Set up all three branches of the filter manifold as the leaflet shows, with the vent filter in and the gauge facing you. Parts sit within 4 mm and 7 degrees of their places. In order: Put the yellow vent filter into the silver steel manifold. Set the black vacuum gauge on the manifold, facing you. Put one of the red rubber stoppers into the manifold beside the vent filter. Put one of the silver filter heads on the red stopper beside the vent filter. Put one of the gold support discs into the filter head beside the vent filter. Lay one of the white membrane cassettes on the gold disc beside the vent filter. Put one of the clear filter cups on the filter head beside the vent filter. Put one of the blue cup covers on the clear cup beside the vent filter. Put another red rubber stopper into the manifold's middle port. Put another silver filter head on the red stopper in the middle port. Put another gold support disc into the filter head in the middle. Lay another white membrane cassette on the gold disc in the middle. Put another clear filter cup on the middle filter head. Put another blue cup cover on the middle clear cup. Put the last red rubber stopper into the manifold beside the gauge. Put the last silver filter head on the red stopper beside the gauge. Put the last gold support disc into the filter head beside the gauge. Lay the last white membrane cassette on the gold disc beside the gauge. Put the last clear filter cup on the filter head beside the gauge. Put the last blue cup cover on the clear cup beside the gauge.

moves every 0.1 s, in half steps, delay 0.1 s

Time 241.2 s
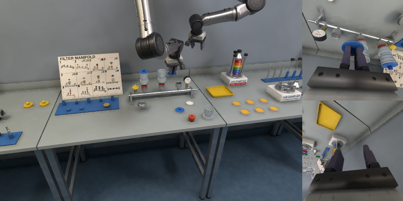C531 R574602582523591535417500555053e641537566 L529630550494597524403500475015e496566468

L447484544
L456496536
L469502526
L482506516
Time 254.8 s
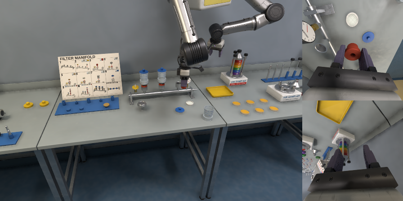C531 R607617587523591535416500555053e674551572 L549649543500600499482499402038e545573467

L485498587501500502500e501540574
L485502570
L489504551
L495508534
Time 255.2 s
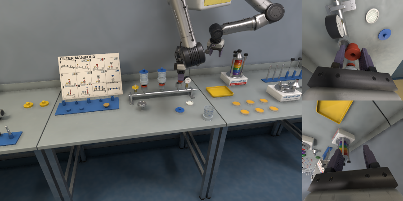C531 R607617588523591535417500555053e675551572 L546648561499600500482500402038e546581482

L495510522
L496510512
L499510506
L499508503
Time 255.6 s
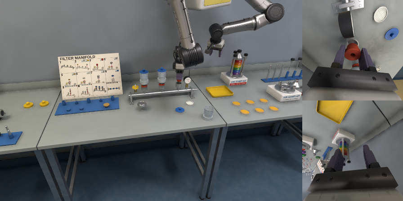C531 R607617587523591535417500555053e675551572 L545650567499600500482500402038e545584487

L500508500
L500506500
hold
hold
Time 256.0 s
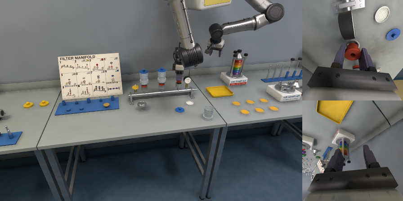C531 R607617587523591535417500555053e675551572 L545652567499600500482500402038e545584488

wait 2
L499502498
hold
L499504498
L499506498
